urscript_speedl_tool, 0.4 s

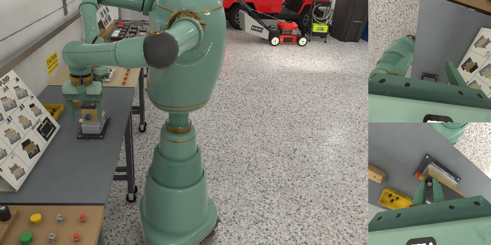R -354 562 1261, 0 100 1, 76 0 -65, 16. L -301 497 901, 0 100 0, -100 0 -4, 77. Base. Camera 1567, 2 49 87, 100 -4 0

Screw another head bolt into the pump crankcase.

speedl(in_tool([0.000, 0.001, -0.002, 0.00, 0.00, 0.13]), a=5) # right
rq_move(239) # right
speedl(in_tool([0.000, 0.000, 0.000, 0.00, 0.00, 0.00]), a=5) # left
rq_move(77) # left
set_base([0.000, 0.000, 0.000])
